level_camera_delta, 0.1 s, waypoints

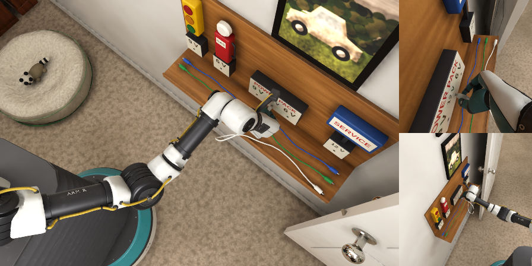R 140 1001 402, 9 69 72, 66 50 -57, 2, tips 17 35 125, 16 58 126, 7 44 66, -10 42 58, -21 41 53. Base. Camera 1105, -7 95 32, 100 7 0

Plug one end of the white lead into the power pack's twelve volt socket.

R504500504500501500498t501507498i501492497m500500499r500500499l500500500 B500500500
